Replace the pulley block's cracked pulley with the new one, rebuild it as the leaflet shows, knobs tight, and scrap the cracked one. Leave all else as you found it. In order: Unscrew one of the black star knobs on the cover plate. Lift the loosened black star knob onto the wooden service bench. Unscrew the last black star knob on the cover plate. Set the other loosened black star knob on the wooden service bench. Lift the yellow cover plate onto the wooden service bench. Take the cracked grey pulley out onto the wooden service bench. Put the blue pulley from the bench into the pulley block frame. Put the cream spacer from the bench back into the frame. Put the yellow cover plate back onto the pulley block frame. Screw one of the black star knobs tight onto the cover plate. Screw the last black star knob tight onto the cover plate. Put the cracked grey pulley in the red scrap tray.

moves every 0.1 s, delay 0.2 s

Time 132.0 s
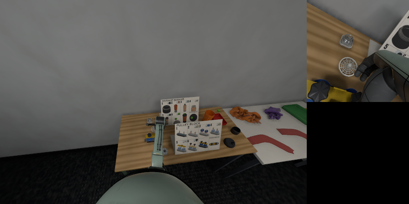C543 R512721380496597475513526596068t523508649i530596650m508596650r487549579e507664280 E495543

R507499514t498511500
R512500511t495511500
R515500506t492508499
R517500501t489506499
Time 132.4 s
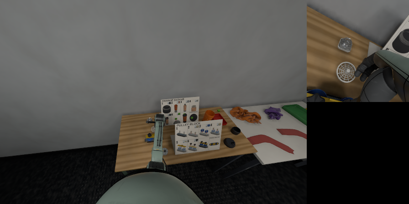C543 R515721386496597475514526596058t530518649i530596650m508596650r487549579e509662285 E495543

R516502495t487501499
R513503489t488495500
R508503484t490491500
R503502481t494488501
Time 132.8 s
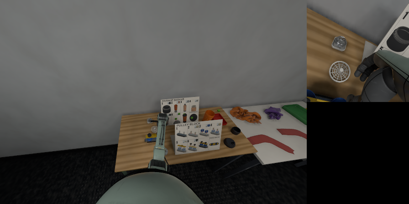C543 R519721385496597475514526596048t519529647i530596650m508596650r487549579e510662284 E495543

R498502482t499486501
R493501485t503487501
R488501490t506489501
R486501494t508493501
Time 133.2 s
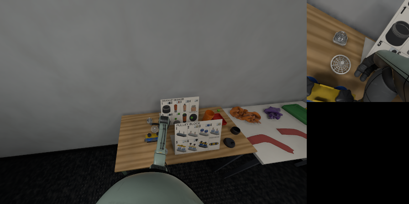C543 R519721379496597475513525596059t510517647i530596650m508596650r487549579e509665279 E495543

R489501497t510497501
R494500499t509501501
Rt507504501
Rt505506501
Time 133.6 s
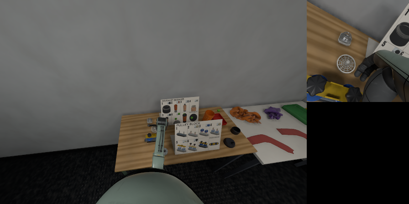C543 R516722377496597475513525596068t519509649i530596650m508596650r487549579e508666277 E495543

Rt504507500
R499500501t503508500
Rt502509500
Rt501509500
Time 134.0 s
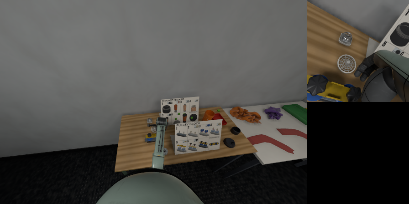C543 R515722377496597475513526596066t521511649i530596650m508596650r487549579e508666277 E495543

Rt501510500
Rt500511499
R496500504t500512499
R491501508t500512499
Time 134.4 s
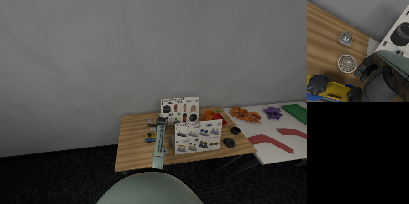C543 R515722377496597475513526596064t521512649i530596650m508596650r487549579e508666277 E495543

R491500512t501513499
R494500515
R499500516t498513499
R505500516t496511499
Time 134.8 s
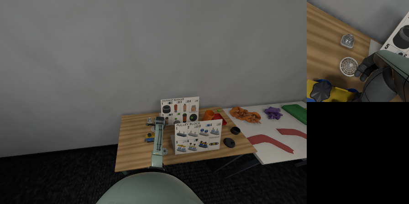C543 R512722381496597474513526596059t524517649i530596650m508596650r487549579e508664280 E495543

R510500513
R513501509t493503500
R514501504t493498500
R515501499t493494500
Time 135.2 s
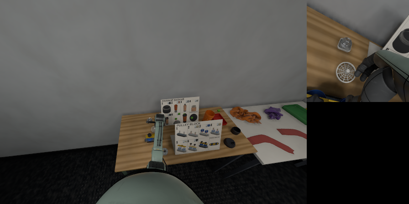C543 R514722386496597474513526596049t523527648i530596650m508596650r487549579e508662285 E495543

R514501494t494492500
R512501489t495489501
R507501485t497487501
R503502483t499485501
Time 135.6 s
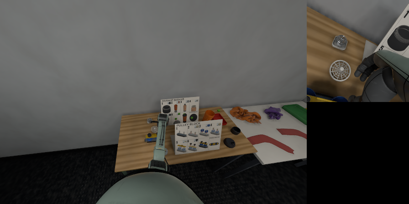C543 R520722385496597475513525596049t517528647i530596650m508596650r487549579e510662284 E495543

R497502483t502484501
R491501485t505486501
R487500490t508490501
R486501495t509495501
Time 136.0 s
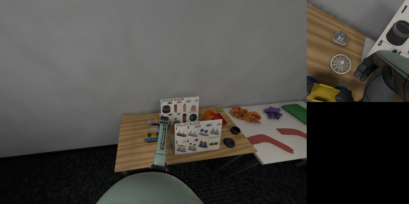C543 R519722379496597475512525596063t512513648i530596650m508596650r487549579e509665279 E495543

R486500501t508500500
R486500506t507503500
R490499510t504506500
R494499513t502507500
